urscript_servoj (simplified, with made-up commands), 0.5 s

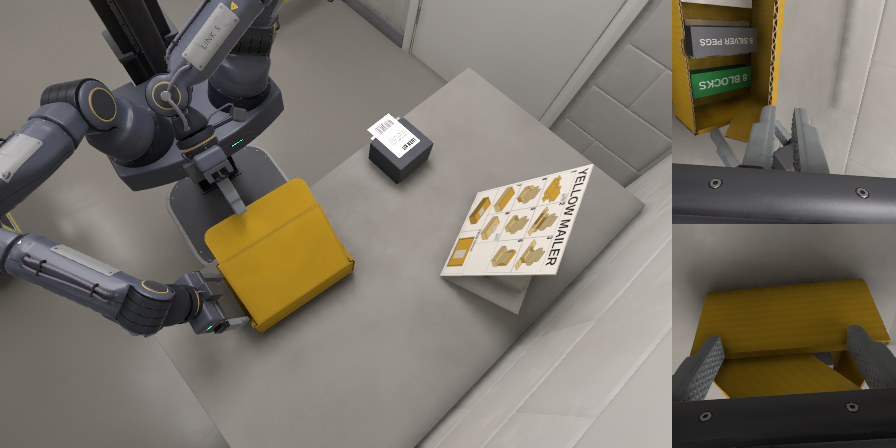R joints 36 58 56 82 -43 64 -65, 545 -157 88, 0 45 -89, -100 0 0, 100. L joints -20 34 40 110 -85 66 10, 455 -43 255, 72 0 -69, 69 0 72, 13. Torso joints 494. Base. Camera 835 -83 964, -32 22 -92, 57 82 0
right: servoj([0.6352, 1.0068, 0.9828, 1.4365, -0.7531, 1.1149, -1.1419])
right: rq_move(24)
left: servoj([-0.3423, 0.5895, 0.7050, 1.9113, -1.4904, 1.1601, 0.1767])
left: rq_move(225)
set_torso([0.494])
set_base([0.000, 0.000, 0.0000])

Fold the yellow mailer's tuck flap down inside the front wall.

right: servoj([0.6264, 1.0152, 0.9622, 1.4460, -0.7734, 1.0975, -1.1260])
right: rq_move(23)
left: servoj([-0.4226, 0.7176, 0.6140, 2.1051, -1.8120, 1.2389, 0.5799])
